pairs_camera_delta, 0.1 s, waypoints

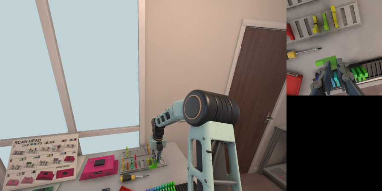R 89 433 639, 0 96 27, 98 -5 19, 13. Base. Camera 756, 0 -96 -28

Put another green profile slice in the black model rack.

position x=+18 y=+3 z=-10 rotation rx=-0.1 ry=-12.8 rz=-3.9 grip=-5 | base forward=+1 left=+1 turn_left=+0.0
